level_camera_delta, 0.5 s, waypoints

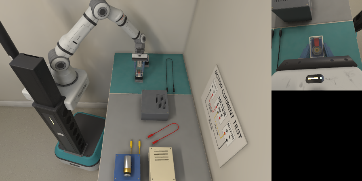R 38 953 981, -1 81 -59, -100 0 2, 45. Base. Camera 1045, 1 77 64, 100 -1 0

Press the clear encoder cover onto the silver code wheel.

R500509500500500500490 B500500500
